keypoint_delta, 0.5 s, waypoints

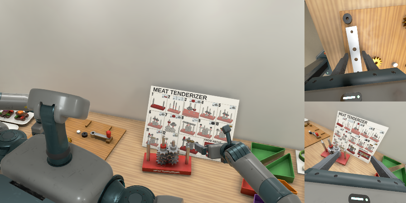R 269 941 1075, -14 55 83, 99 0 17, 128. L -463 1139 1258, 0 100 0, 30 0 96, 56. Base. Camera 1169, 1 57 82, 100 -2 0

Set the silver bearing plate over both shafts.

R500500500 L500509499501499501501500501 B500500500
